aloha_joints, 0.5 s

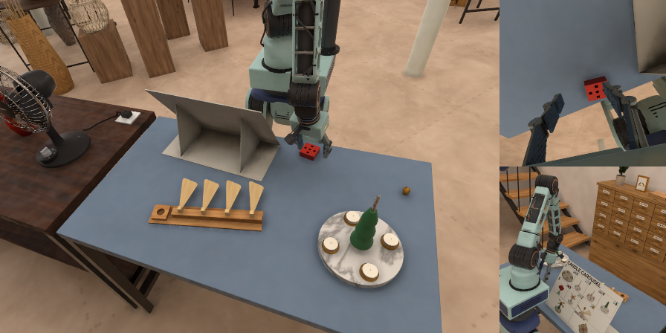R joints -28 34 -3 132 26 31 13, 257 167 86, -31 7 -95, -22 -98 0, 80. Torso joints 430. Base. Camera 971 266 771, -62 -29 -73, -34 94 -9
[-0.488, 0.597, -0.054, 2.305, 0.453, 0.546, 0.231, 0.58, 0.430, 0.000, 0.000, 0.000]

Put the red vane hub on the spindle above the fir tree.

[-0.410, 0.629, -0.005, 2.408, 0.499, 0.440, 0.143, 0.58, 0.430, 0.000, 0.000, 0.000]
